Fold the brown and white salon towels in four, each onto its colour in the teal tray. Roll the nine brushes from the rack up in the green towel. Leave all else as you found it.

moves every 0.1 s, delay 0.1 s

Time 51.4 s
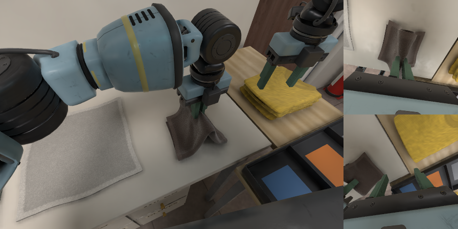C552 R569577334500600500600500510070e627534285 L518592323500600501592500539008e448543291 E488552

L497483500
L498484499
L498485499
L497485499
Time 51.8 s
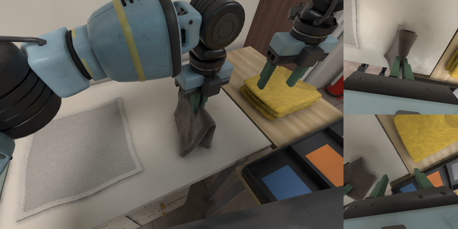C552 R569577334500600500600500510070e627534285 L517585322500600501592500539008e447539291 E488552

L496486498
L497487498
L496487498
L495488497e493491499
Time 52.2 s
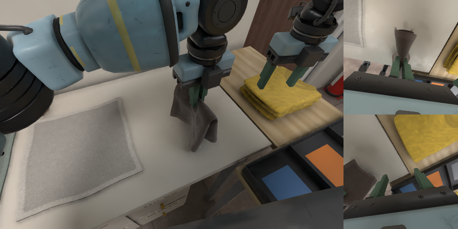C552 R569577334500600500600500510070e627534285 L516579322500600501592500539008e446536290 E488552

L494489496
L494489495
L493488494
L491489493
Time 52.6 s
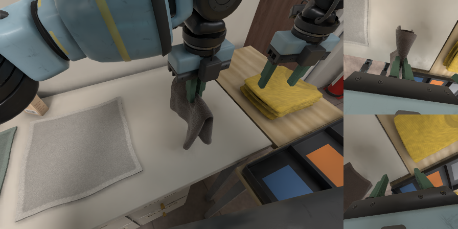C552 R569576334500600500600500510070e627534285 L513573319500600501592500539008e443532290 E488552

L490489491
L490490490
L489490490
L489491490e486489498
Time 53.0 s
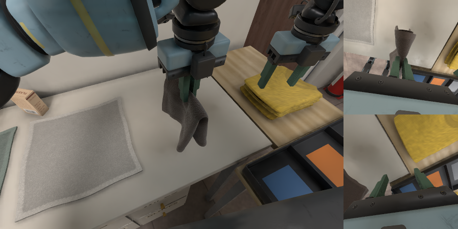C552 R569576334500600500600500510070e627534285 L509569316500600501592500539008e438530290 E488552

L488491489499500500500e484483495
L488492488e484486495
Re500500500 L487493488
L488492489e485497497
